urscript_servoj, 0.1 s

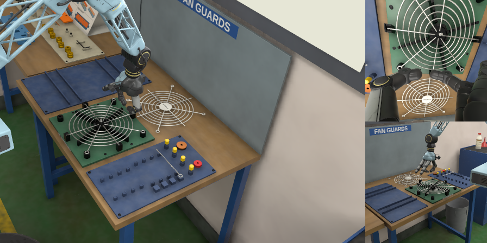R joints 23 44 23 108 -15 34 -80, 680 -19 114, -3 14 -99, 6 99 14, 17, tips 0 -21 157, 30 124 157, 0 19 160, -30 123 158. Torso joints 638. Camera -142 -1101 1164, 57 53 -63, 74 -67 11
servoj([0.3997, 0.7664, 0.4011, 1.8927, -0.2553, 0.5872, -1.3895])
rq_move(227)
set_thumb([0.000, -0.021, 0.157])
set_index([0.030, 0.124, 0.157])
set_middle([0.000, 0.019, 0.160])
set_ring([-0.030, 0.123, 0.158])
set_torso([0.638])

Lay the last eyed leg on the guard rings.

servoj([0.4700, 0.7421, 0.3258, 1.9179, -0.1329, 0.5040, -1.2032])
rq_move(226)
set_thumb([0.000, -0.022, 0.158])
set_index([0.030, 0.125, 0.157])
set_ring([-0.030, 0.125, 0.157])
